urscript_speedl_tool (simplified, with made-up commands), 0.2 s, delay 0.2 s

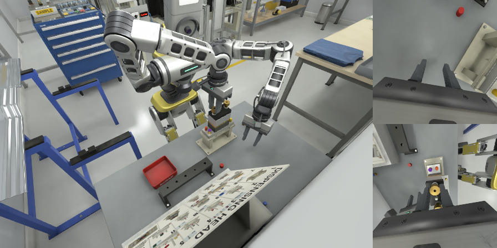R 90 480 532, 0 100 0, -62 0 78, 25. L 255 647 491, -17 97 -19, -76 0 65, 42. Base. Camera 714, -3 73 68, 100 5 0

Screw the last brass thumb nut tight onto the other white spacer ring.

right: speedl(in_tool([0.000, 0.000, 0.000, 0.00, 0.00, 0.02]), a=5)
right: rq_move(255)
left: speedl(in_tool([0.000, 0.000, 0.000, 0.00, 0.00, 0.00]), a=5)
left: rq_move(157)
set_base([0.000, 0.000, 0.00])
